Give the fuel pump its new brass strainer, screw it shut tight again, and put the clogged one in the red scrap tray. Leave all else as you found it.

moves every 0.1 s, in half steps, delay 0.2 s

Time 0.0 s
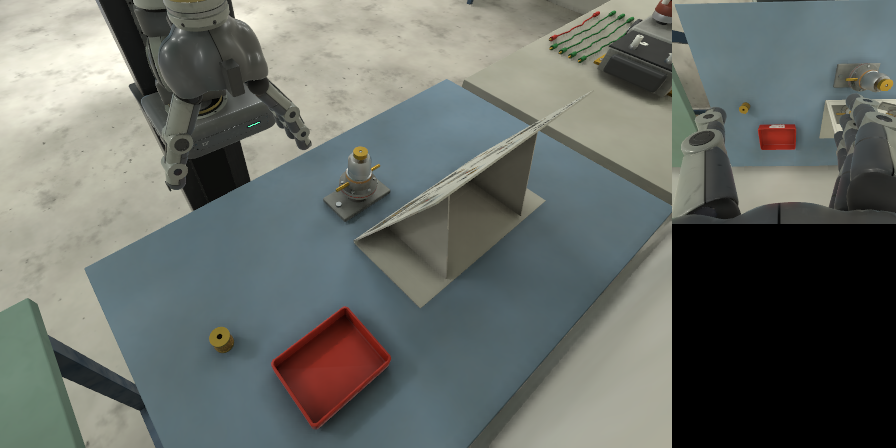C553 R463585346499600500582501557153t500408676i530590678m500590678r470590678e418507434

hold
Ri500503499r500503499
Ri500513494r500513494
Ri500520490r500520490
Ri500528482r500528482
Ri500522485r500522485
Ri500515489r500515489
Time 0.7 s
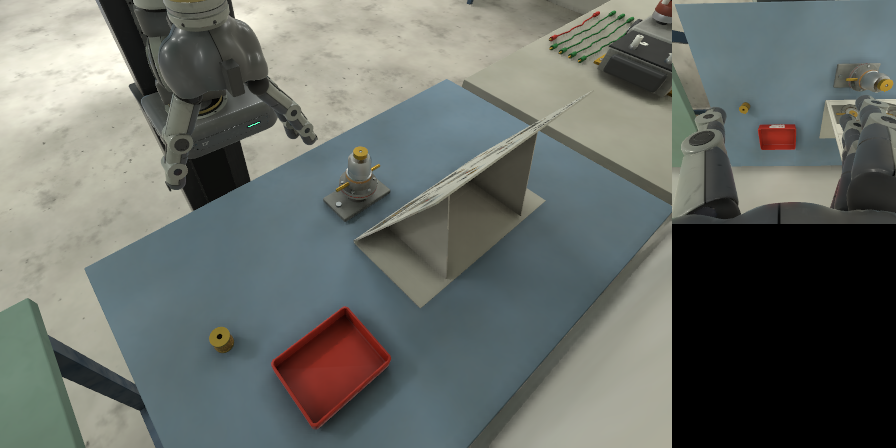C553 R463585346499600500582501557153t500408676i530601674m500590678r470601674e418507434

Ri500508494r500508494
hold
Rt500501500m500499500
R504500504t500509500m500491500
R508502508t500512500m500488500
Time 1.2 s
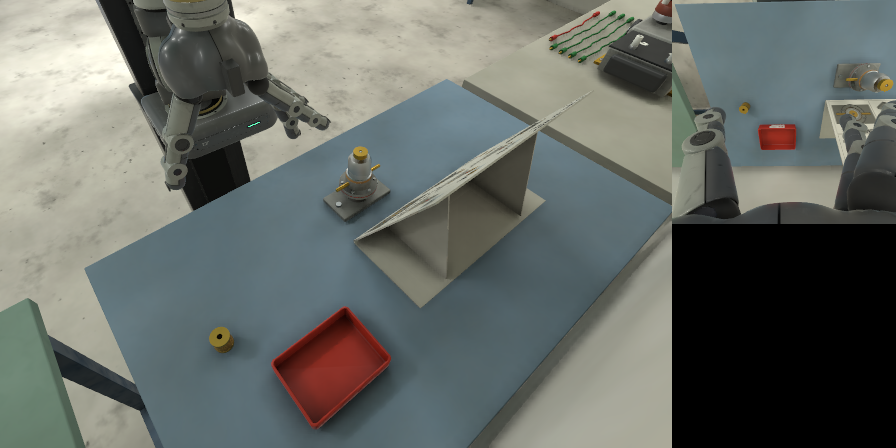C553 R463585346499600500582501557153t500407676i530624658m500590678r470624658e418507434

R515504513t500511500m500489500
R523506519t500509499m500490499
R527508523t500508499m500489499
R531508525t500507500m500489500
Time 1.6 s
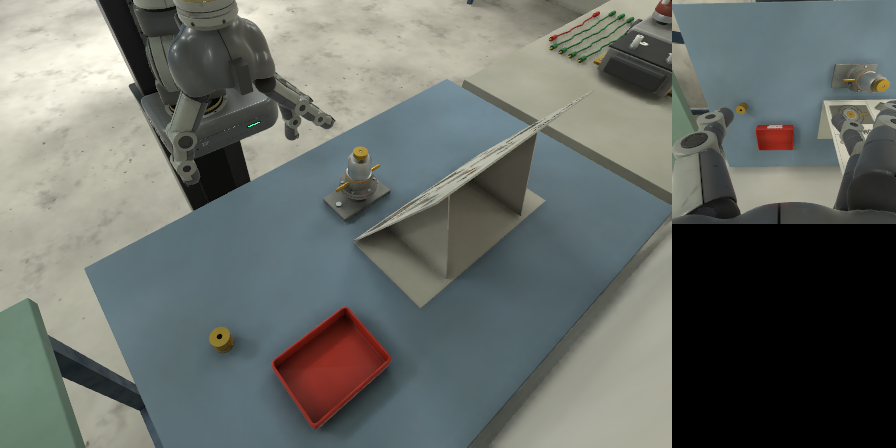C553 R465586348499600500582501557135t500419676i530624658m500577679r470624658e418507434

R533508527t500507500m500488500
R533508529t500507500m500488500
R531508529t500508500m500488500
R533508527t500508500m500488500
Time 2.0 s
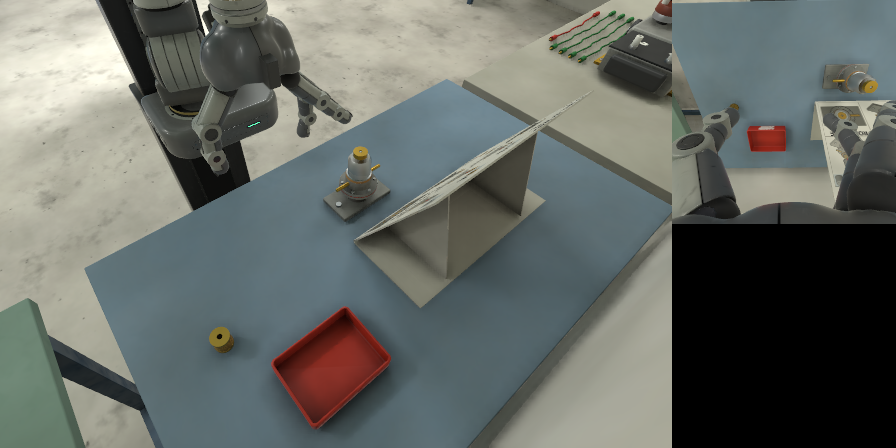C553 R472588354499600499582501557114t500427676i530624658m500564678r470624658e419507436

R535510527t500508500m500488500
R533510529t500509500m500488500
R531510529t500509500m500488500
R531508527t500510500m500488500
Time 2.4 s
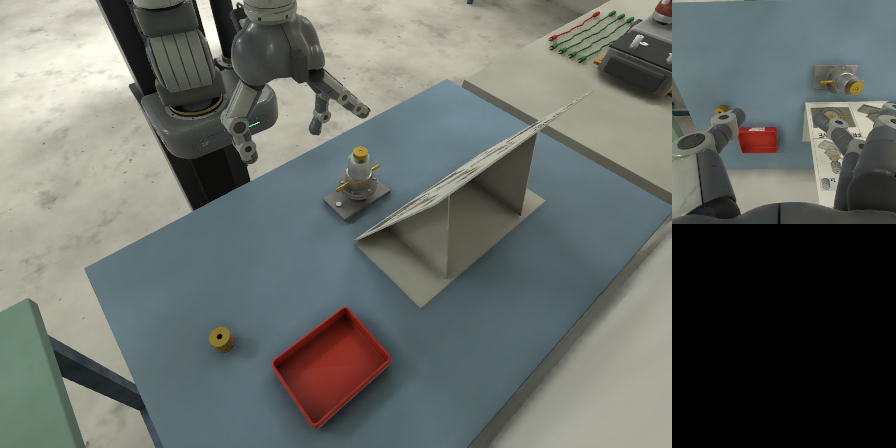C553 R479589359499600499582501557094t500434676i530624658m500551678r470624658e419507437

R533508527t500510500m500495500
R533510529t500510500m500495500
R531510529t500511500m500497500
R531510529t500511500
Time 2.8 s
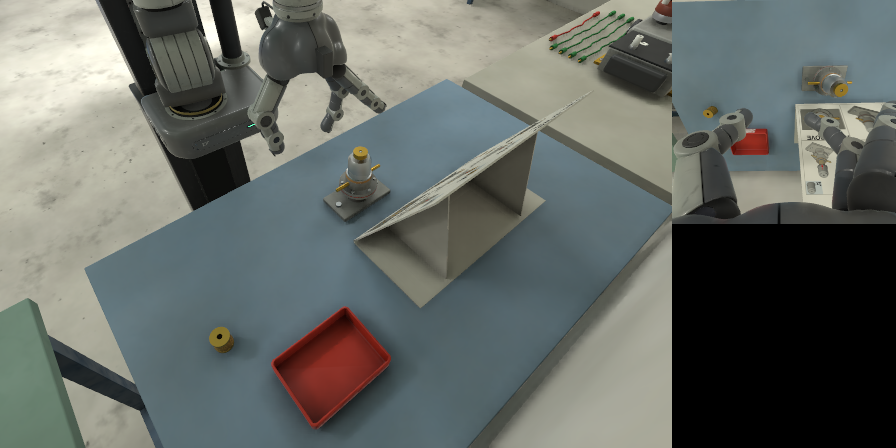C553 R487592366499600499582501557070t500446676i530624658m500539678r470624658e420507437

R533510527t500512500
R533508527t500503499m500493499
R533508527t500512497i500498502m500479494r500498502
R531508529t500503499i500501499m500497499r500501499
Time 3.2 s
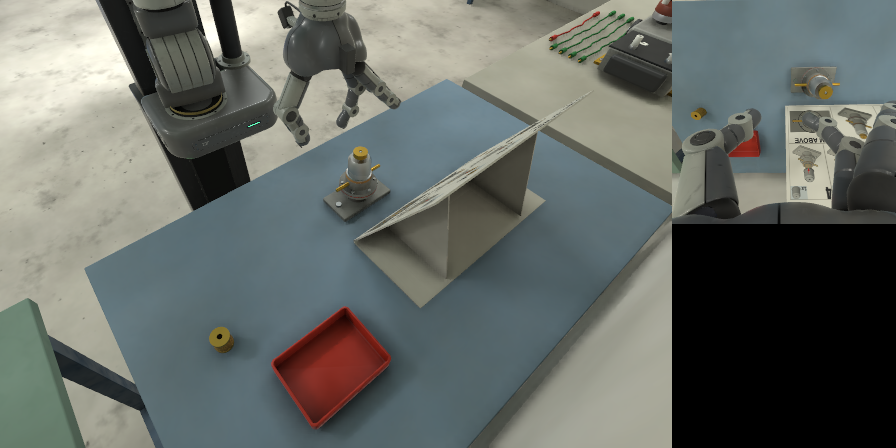C553 R494594372499600499582501557055t500458676i530624658m500536678r470624658e421507436

R531508529t500503500m500506501
R531508529
R531512527i500502498r500502498
R529516525
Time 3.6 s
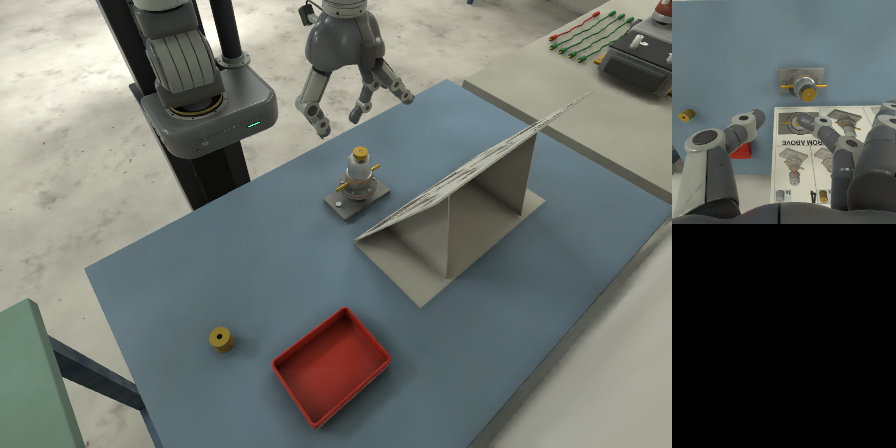C553 R501596379499600499582501557046t500462675i530623659m500531677r470623659e422507435

R527522523
R523528521i500503497r500503497
R519534517
R513538514
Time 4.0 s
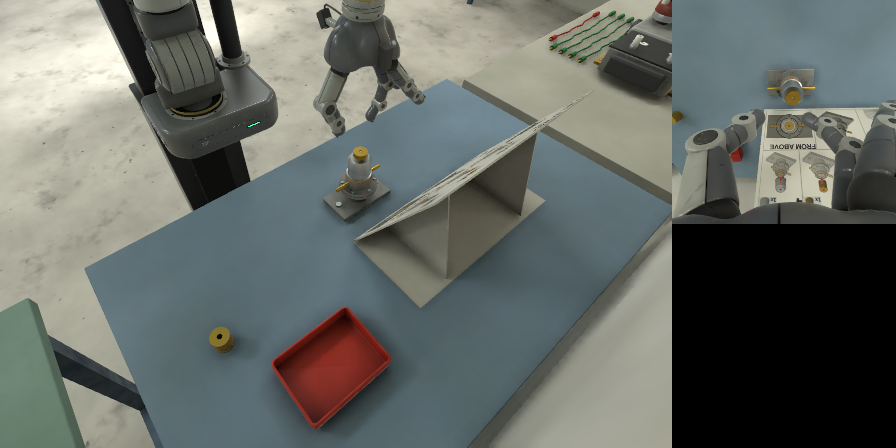C553 R508600384499600499582501557050t500462676i530622659m500535678r470622659e425507432

R508540510
R506536506
R502530502
R500522498
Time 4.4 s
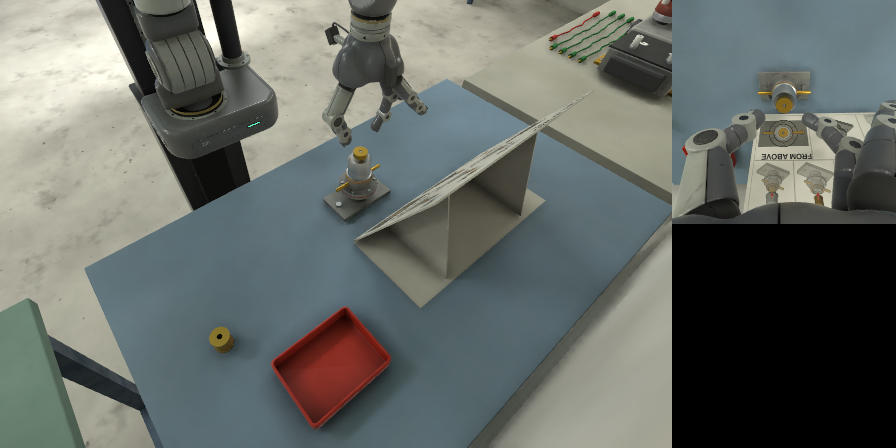C553 R510608387499600500582501557050t500462676i530623659m500535678r470623659e427508430

R498512498
hold
hold
Ri500502498r500502498
